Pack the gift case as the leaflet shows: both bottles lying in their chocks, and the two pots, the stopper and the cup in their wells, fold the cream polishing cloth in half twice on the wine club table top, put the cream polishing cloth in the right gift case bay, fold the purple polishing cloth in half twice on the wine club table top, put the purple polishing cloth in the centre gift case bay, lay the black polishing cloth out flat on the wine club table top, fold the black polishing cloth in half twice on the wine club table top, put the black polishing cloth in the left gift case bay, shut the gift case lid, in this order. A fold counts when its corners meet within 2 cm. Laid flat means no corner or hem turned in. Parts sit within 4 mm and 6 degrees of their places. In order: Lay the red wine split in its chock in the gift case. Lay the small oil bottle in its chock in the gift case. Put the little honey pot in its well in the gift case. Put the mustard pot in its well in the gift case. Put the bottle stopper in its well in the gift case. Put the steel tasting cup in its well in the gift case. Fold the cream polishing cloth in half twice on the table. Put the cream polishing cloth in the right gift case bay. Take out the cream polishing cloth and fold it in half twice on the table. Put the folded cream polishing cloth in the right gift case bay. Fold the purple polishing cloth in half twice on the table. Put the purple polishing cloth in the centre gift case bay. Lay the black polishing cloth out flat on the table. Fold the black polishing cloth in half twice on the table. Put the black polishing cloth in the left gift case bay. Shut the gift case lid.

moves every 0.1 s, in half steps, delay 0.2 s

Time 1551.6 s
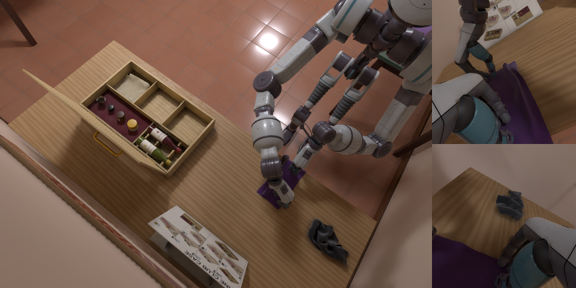C566 R603836328501600500563500422015t521541653i530577655m506575654e586789457 L627837369499600499551502586015t522460654i530424655m506425654e745833402

R483466531490522492500t500495500i500503500m500504500 L519476499494508512500t500504500i500496500m500496500
R485474538489522491500t500498500i500501500m500502500 L520480501493506515500t500501500i500499500m500499500
R487480541489522491500t500495500i500504500m500504500 L522486500493504515500t500504500i500496500m500496500
R490486546488524489500t500499500i500501500m500501500 L521488502491504516500t500501500i500499500m500499500
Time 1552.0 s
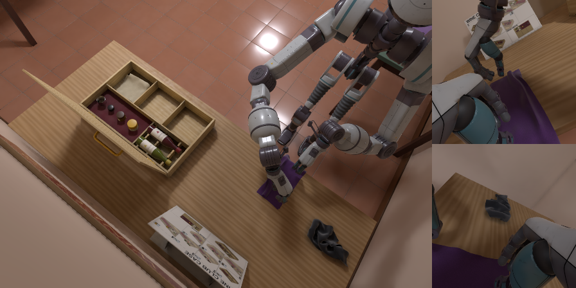C566 R600829334505600493551492414021t521537653i530579655m506579654e580791468 L630831369490599495555510583020t521462653i530422655m506422654e751833401

R490486548488524489500t500496500i500504500m500504500 L521492502491504516500t500505500i500496500m500496500e556502507
R492488547489524488500t500499500i500501500m500501500 L519492503491504516500t500501500i500499500m500499500
R492488545489524488500t500496500i500504500m500505500e488520577 L518494502491504516500t500504500i500496500m500496500
R493490546489524488500t500499500i500501500m500501500 L519494503491506516500t500501500i500499500m500499500
